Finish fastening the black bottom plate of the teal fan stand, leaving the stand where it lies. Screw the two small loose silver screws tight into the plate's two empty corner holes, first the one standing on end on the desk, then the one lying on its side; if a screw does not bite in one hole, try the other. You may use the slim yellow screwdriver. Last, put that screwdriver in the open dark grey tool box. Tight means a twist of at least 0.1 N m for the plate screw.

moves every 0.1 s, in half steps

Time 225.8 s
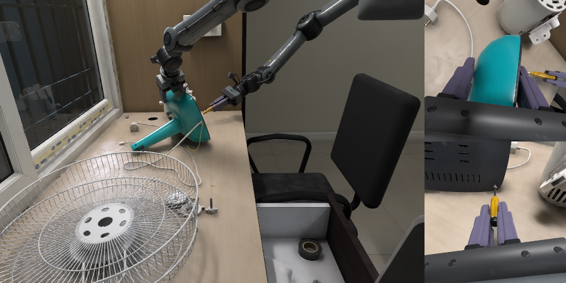C523 R497594568416540464453480586012e610514605 L457572540490576564585473545060e523483459

R500504500e498502490
R498506500e500504488
R500506498
R497506496
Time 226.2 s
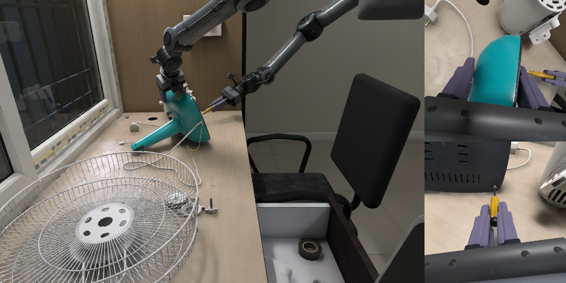C523 R496595568416540463453480586012e610516604 L457572540490576564585473545060e523482459

R497506496502502498500
hold
hold
hold
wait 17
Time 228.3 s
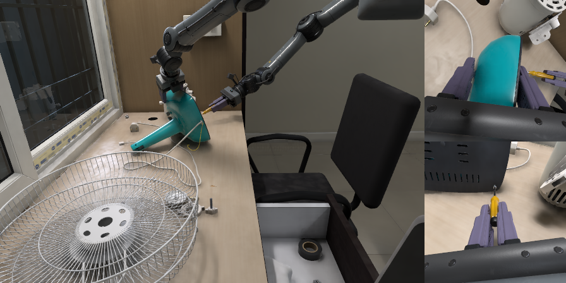C523 R496595568416540464453479586012e610516603 L457572540490576564585473545060e523482459

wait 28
R504502497
R508498499
R510500502
R511502504
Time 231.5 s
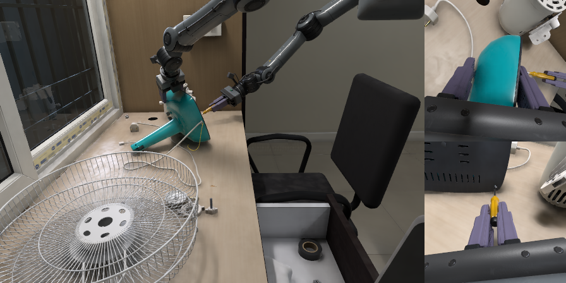C523 R497594568416541464454479586012e610515605 L457572540490576564585473545060e523483458

hold
hold
hold
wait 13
R502504500
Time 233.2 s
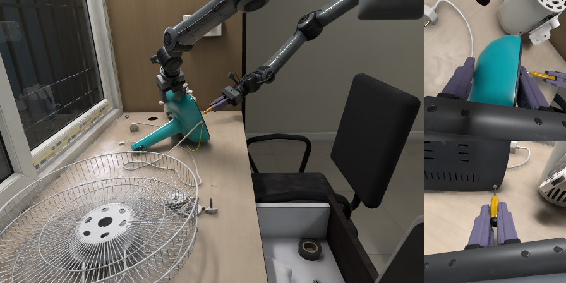C523 R497594568416541464454479586012e610514606 L457572540490576564585473545060e523483458

R500506498
R500506498
R502504500
R500504498
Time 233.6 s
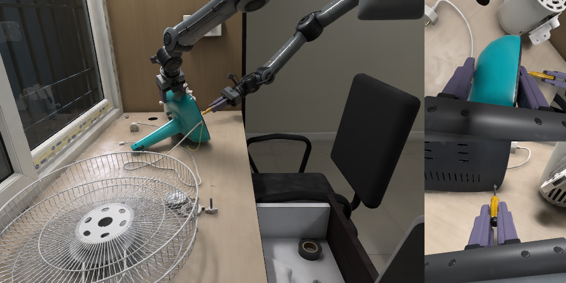C523 R496595568416540464453479586012e610515604 L457572540490576564585473545060e523483458

R498506498
hold
hold
hold
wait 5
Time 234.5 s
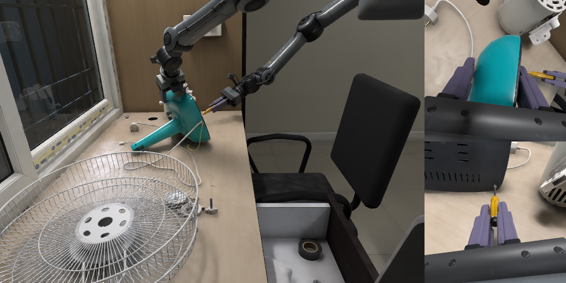C523 R496595568416540464453480586012e610516603 L457572540490576564585473545060e523483459

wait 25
R499504496
hold
hold
hold
R499504496493504495500
R499504496461518482500
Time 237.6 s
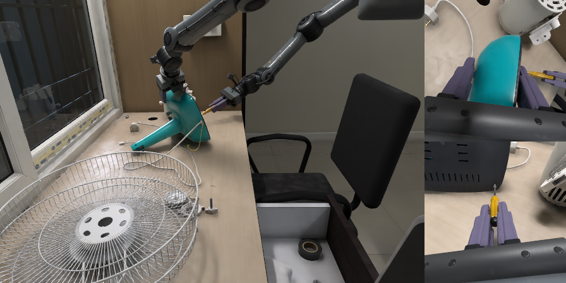C523 R496595568416540464454482587012e610516603 L457572540489576564585473546060e523482458

R499504496426534467500
R499504494409542460500
R499504494406544458500
R501504496407544460500
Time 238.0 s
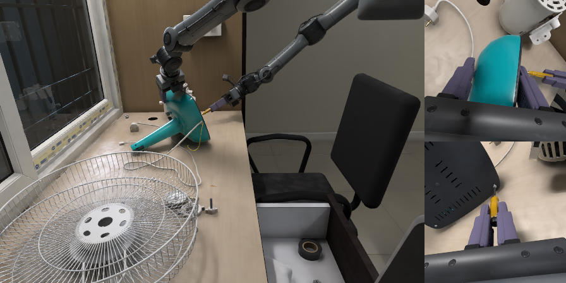C523 R496595567417541463485548586012e614520604 L457572540489576564585474546060e523483458

R501504496405544460500
R501502496404544458500
R501502496406544458500
R501502496407544460500
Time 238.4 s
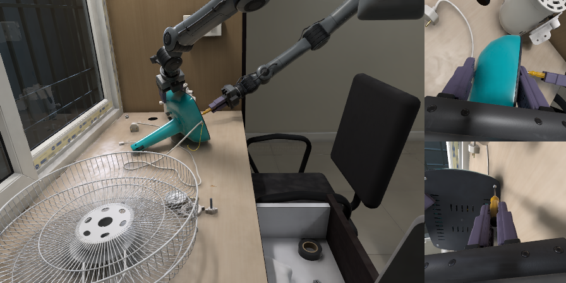C523 R496595567416539462528591532012e618526601 L457572540489576564585474546060e523483458

R502504498405544460500
R502504498404544458500
R500502498406544458500
R500502498406544458500
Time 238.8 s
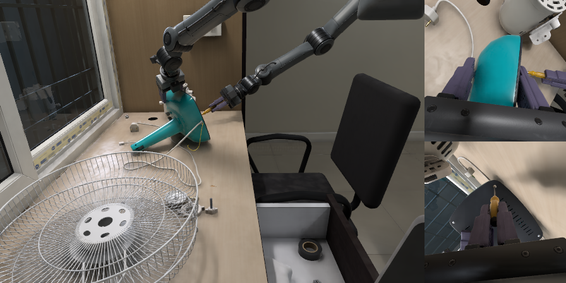C523 R496594567416538462551578464012e621530596 L457572540489576564585474546060e523483459

R502504500406544458500
R502504500405544460500
R502504500405544460500
R500504500406544458500
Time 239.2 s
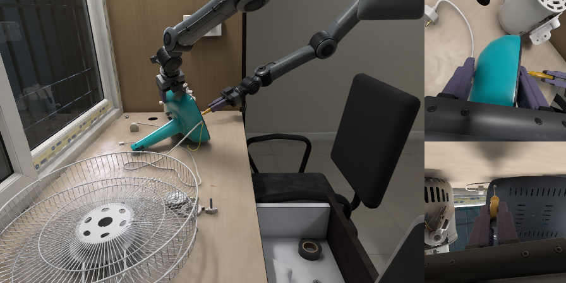C523 R495594567415537463541505409012e622533590 L457572540489576564585474546060e523483459

R500504500406544458500
R502506500405544460500
R502506500407544460500
R502506498406544458500
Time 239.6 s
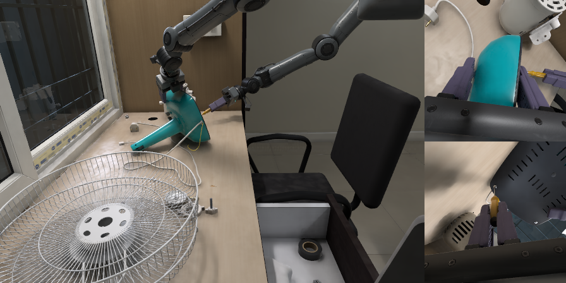C523 R495594567414537464502434425012e622534583 L457572540489576564585474546060e523483459

R502506498404544458500
R502506498407544460500
R504506497407544460500e493496479
R504506497405544460500e495496495
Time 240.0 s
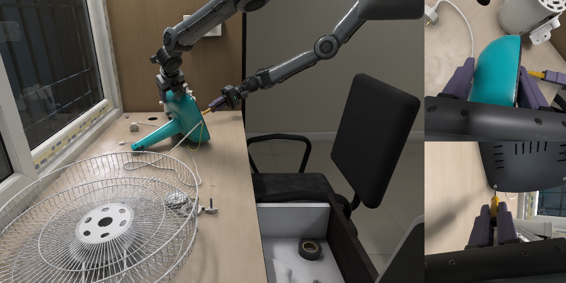C523 R495595568415539465462408491012e621534577 L457572540489576564585474546060e523482459

R502506498404542458500e494494501
R502504498406542458500e492496503
R502504498413540461500e494496503
R502504498446526476500
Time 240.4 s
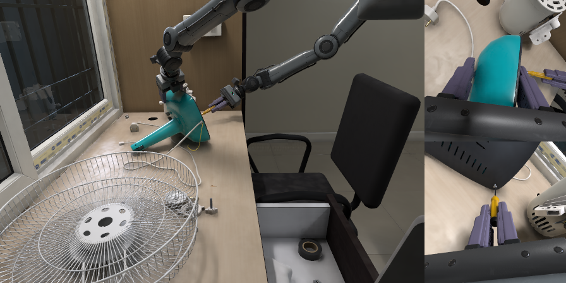C523 R495595567415540465447436556012e621534577 L457572540489576564585474546060e523482459

R502504498
R502504498497502496500
hold
hold
hold
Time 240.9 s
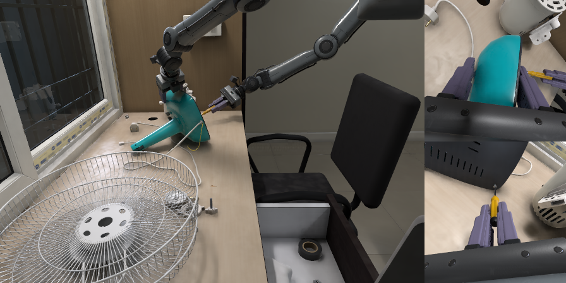C523 R496595567415540465448450569012e621534577 L457572540489576564585474546060e523483459

hold
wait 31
R506502501512494502500
R509500503528488510500
R513498506547478519500
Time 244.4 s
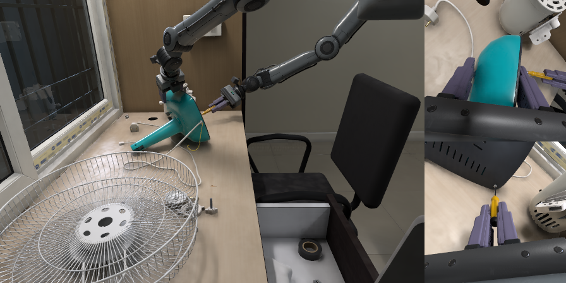C523 R496595567415540465447438557012e622535577 L457572540490576564585474545060e523483458

R515496508565470526500
R511498506580462532500
R506500501589458537500e508500541
R504498501591458538500
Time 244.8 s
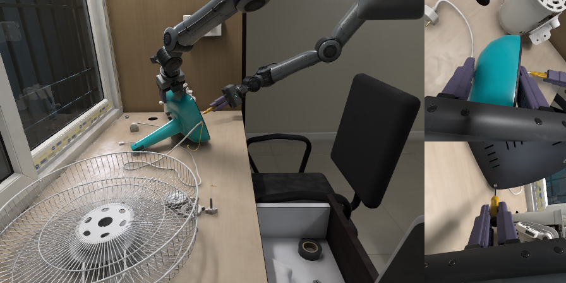C523 R497594568415540465457410502012e625537583 L457572540489576564585474545060e523483458

R504500501593458538500
R504500501593456540500
R504500501591456538500
R504500501591458538500
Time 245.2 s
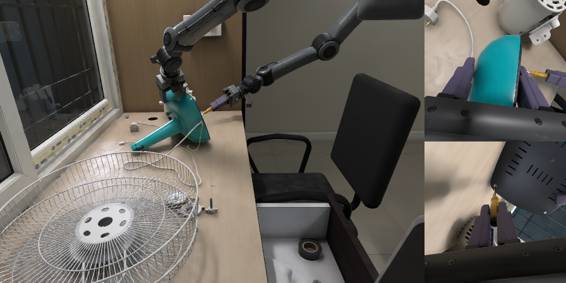C523 R497594568414538464501433426012e625535591 L457572540490576564585474545060e523483458

R506500499593458538500
R506502499593458538500
R506502501593458538500
R506502499593458538500
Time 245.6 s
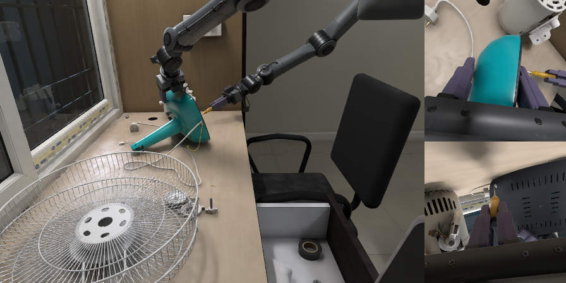C523 R497594568415537463541503409012e624532598 L457572540490576564585474545060e523483458

R506500499591458538500
R506500499591458538500
R506502499593458538500e479472523
R506504499593458538500
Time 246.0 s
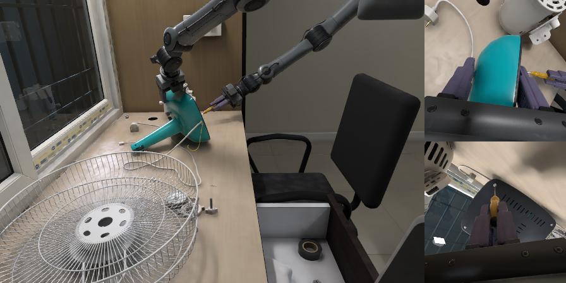C523 R497593567416538462553571453012e621527603 L457572540490576564585474545060e523483458

R506504501593458538500
R506504501593458538500
R506504501593458538500
R506504499591456538500
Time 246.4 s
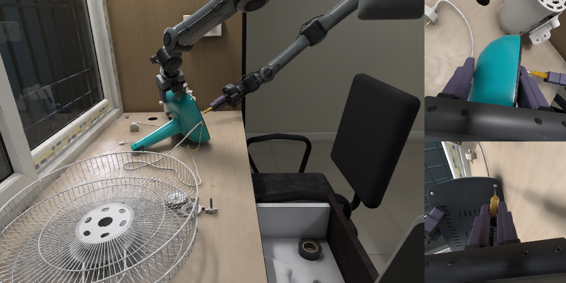C523 R497594567416539462530591529012e616521606 L457572540490576564585474545060e523482459

R506504501591456538500
R506502501593458538500
R506504499593458538500
R504504501591458538500
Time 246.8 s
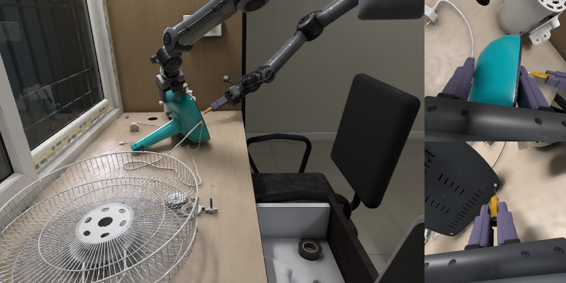C523 R497594568417541463487550585012e611515606 L457572540490576564585474545060e523482459

R505502503591458540500e489490496
R504502501593458538500e498498500
R507504503586460535500e500500500
R506502501552474522500
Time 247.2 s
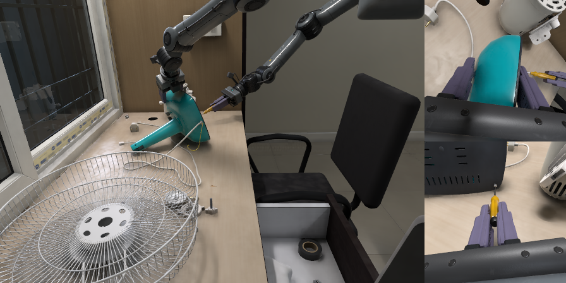C523 R497594568416541464454483587012e610514606 L457572540490576564585474545060e523482459

R504502501517492507500
hold
hold
R506502501
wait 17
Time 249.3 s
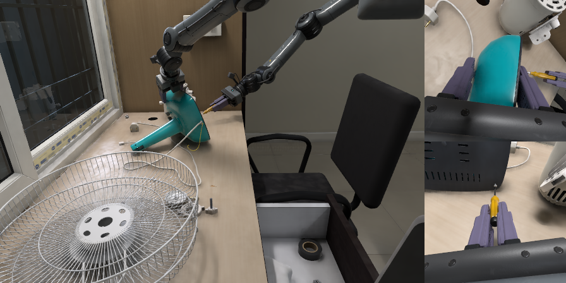C523 R497594568416541464454480586012e610513605 L457572540490576564585474545060e523482459

R504504501
R502506502
R500504500
R500504498
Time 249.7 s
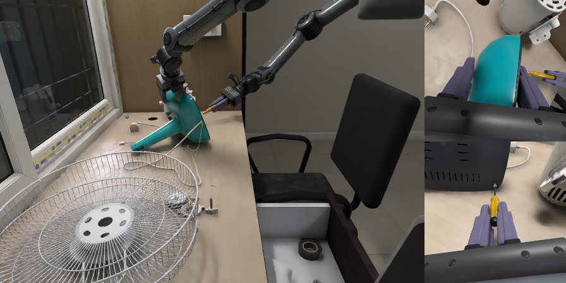C523 R497595568416541464453480586012e609514604 L457572540490576564585474545060e523482459

hold
R502504500
R500504500
R500504498
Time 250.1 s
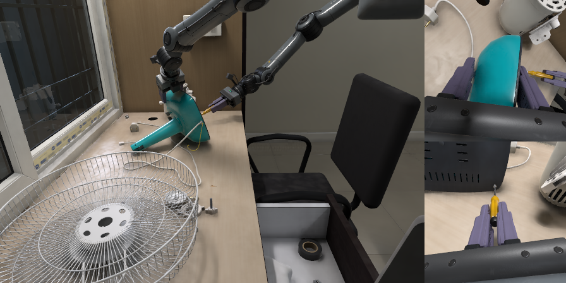C523 R496595567416541464453480586012e609515602 L457572540490576564585474545060e523482459

hold
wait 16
R502504498
R500504498493502497500
R499504496461518482500
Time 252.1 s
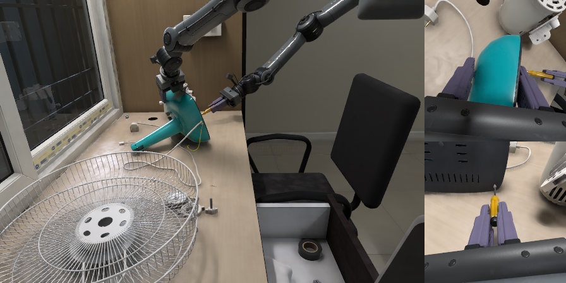C523 R496595568416540463455486588012e609515602 L457572540490576564585474545060e523482459

R499504496426536467500
R499504496409544462500
R499504496407544460500
R499504496406544458500
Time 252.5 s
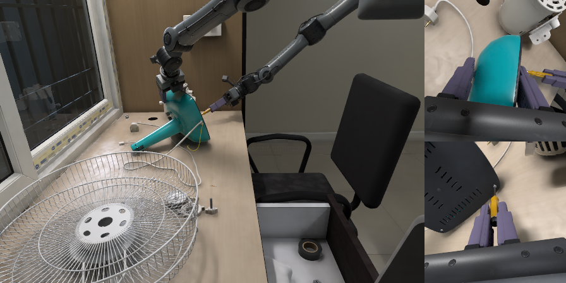C523 R496595567417540462484548586012e613520602 L457572540490576564585474545060e523482459

R499504496404546458500
R499504496404546458500
R499504496406544458500
R498504498406544458500
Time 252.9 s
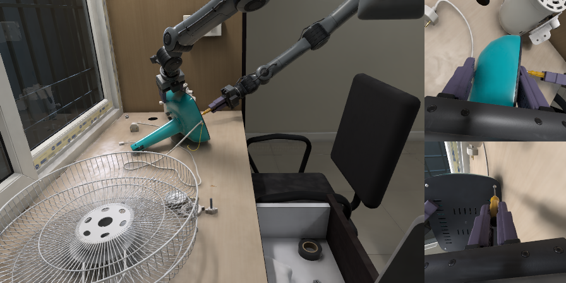C523 R496595567417539461532592522012e617525601 L457572540490576564585474545060e523482459

R498504498406546458500
R498504498406546458500
R498504498406546458500
R498504498406546458500
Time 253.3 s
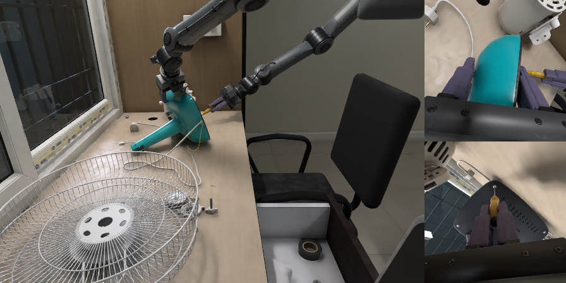C523 R495595567416537461553566447012e620529596 L457572540490576564585474545060e523482459

R498504498406546458500
R498504500404546458500
R498506500404544458500
R498506500406544458500
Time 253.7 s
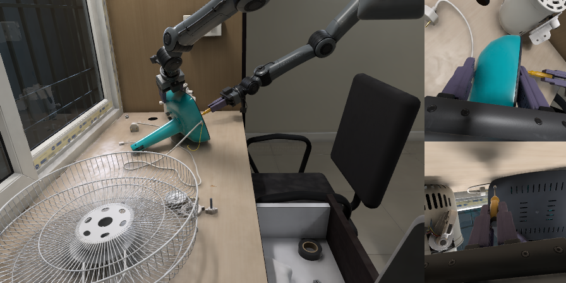C523 R495595567415536462539495408012e621532590 L457572540490576564585474545060e523482459

R500506498406546458500
R500506498406546458500
R500506498406544458500
R500506500406544458500
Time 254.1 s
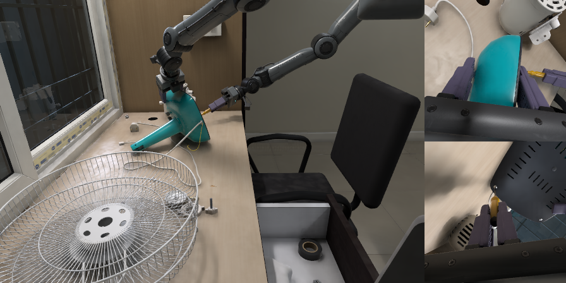C523 R495595567415537464503434425012e621533584 L457572540490576564585474545060e523482459

R500506498404546458500
R500506498404546458500
R500506498406546458500
R500506498406546458500e496500484
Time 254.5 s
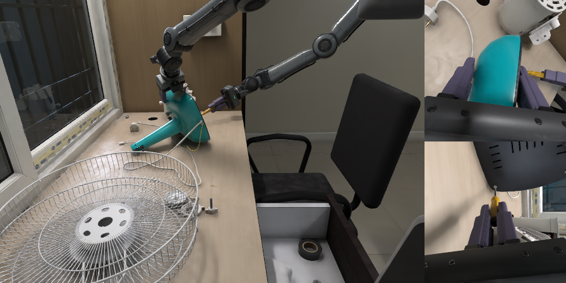C523 R495595567415539465458409501012e620533578 L457572540490576564585474545060e523482459

R500506498406546458500e497500496
R500506498406544458500e494496499
R500506498413542461500e492494499
R500506498445528474500
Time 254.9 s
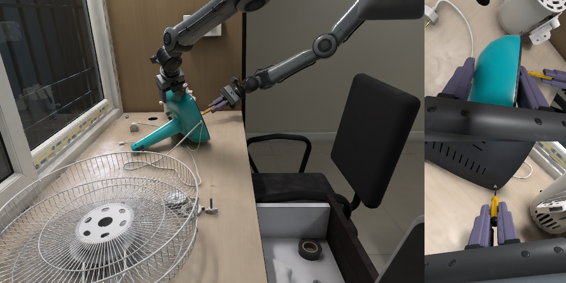C523 R495595567416540464447446566012e620533577 L457572540490576564585474545060e523482459

hold
R500506498497504496500
hold
hold
hold
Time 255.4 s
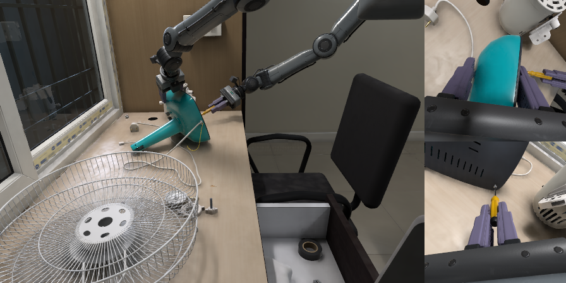C523 R495595567415540464447450569012e620533577 L457572540490576564585474545060e523482459

hold
hold
hold
hold
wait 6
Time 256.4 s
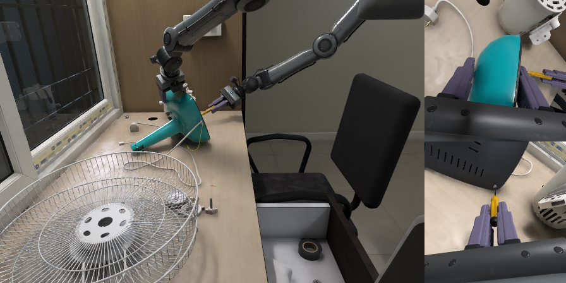C523 R495595567415540464448450569012e620533577 L457572540490576564585474545060e523482459

hold
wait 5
R504502501512496502500
R509500503528488508500
R513498506547480519500
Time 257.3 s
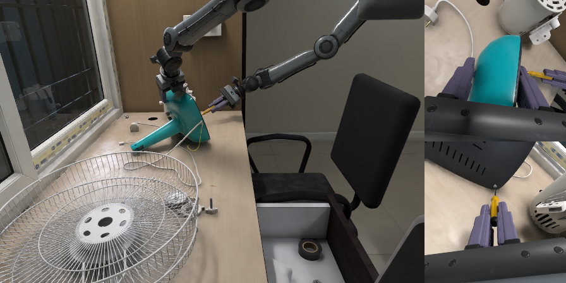C523 R495595567416541465446442561012e621534577 L457572540489576564585474545060e523483458

R515498508565470528500
R513498506580462532500
R507500503589458537500
R504500501591458538500
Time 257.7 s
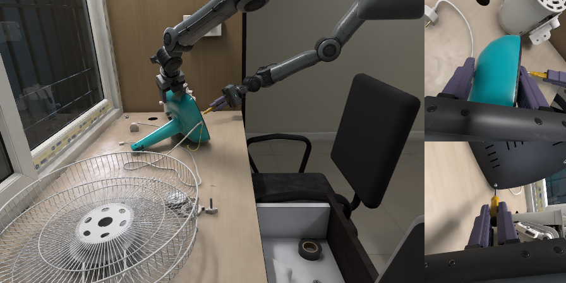C523 R497594568415539465461408492012e625536582 L457572540489576564585474545060e524483458

R504500501591458538500
R504500501593458538500
R504500501593458538500
R504500501593456538500
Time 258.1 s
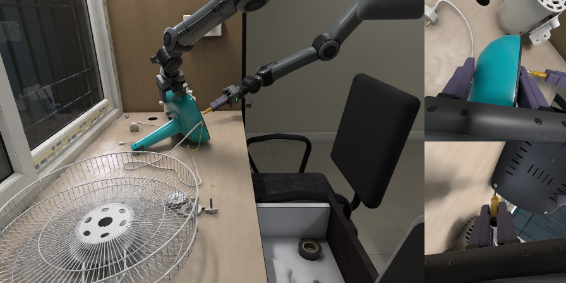C523 R497594568414538465501433426012e625535589 L457572540490576564585474545060e523483458

R506502501593456538500e494486541
R506502501591458538500
R506500499591458538500
R506500497593458538500
